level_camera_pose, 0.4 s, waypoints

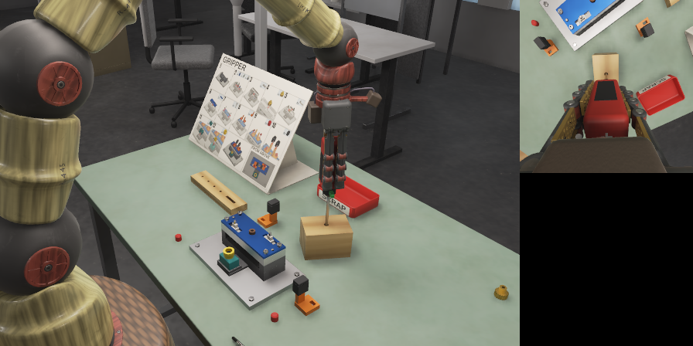R 148 533 895, 4 100 0, -11 0 99, 41. Camera 735, 0 51 86, 100 0 0
R537633474504600500489500599041

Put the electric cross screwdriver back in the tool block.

R537635474504600500489500599032
